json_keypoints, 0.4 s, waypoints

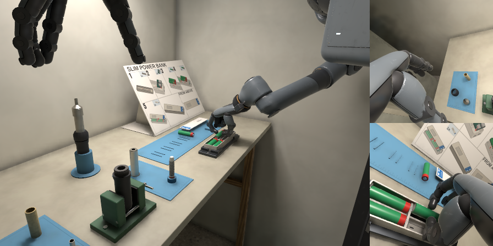R 274 -392 830, 2 -8 -100, 63 -77 8, 5, tips 17 30 108, 25 58 108, 6 45 64, -14 43 57. L 602 72 1142, 0 0 -100, -100 0 0, 96, tips 17 13 122, 29 -106 123, 6 -107 125, -18 -107 121. Base. Camera 529 403 1159, -14 -93 -33, -99 15 1
{"right": {"points": [271.6, -382.1, 949.8, 266.4, -382.4, 829.2, 282.0, -401.6, 831.2], "thumb": [17.1, 30.4, 107.7], "index": [25.0, 58.5, 108.5], "middle": [5.6, 44.9, 64.3], "ring": [-13.6, 43.0, 57.2]}, "left": {"points": [601.8, 72.3, 1261.9, 543.8, 72.4, 1142.0, 659.8, 72.4, 1141.9], "thumb": [16.8, 12.6, 122.0], "index": [29.1, -106.0, 123.5], "middle": [5.6, -106.9, 124.6], "ring": [-18.0, -107.0, 121.0]}, "base": [0.0, 0.0, 0.000]}

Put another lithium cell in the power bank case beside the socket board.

{"right": {"points": [270.5, -382.6, 949.9, 264.9, -380.6, 829.1, 283.0, -402.8, 831.4], "thumb": [17.3, 27.3, 107.5], "index": [25.0, 61.6, 108.5], "middle": [5.6, 44.9, 65.3], "ring": [-13.6, 43.0, 58.2]}, "left": {"points": [602.0, 72.4, 1261.8, 544.0, 72.5, 1141.8, 660.0, 72.5, 1141.8]}}
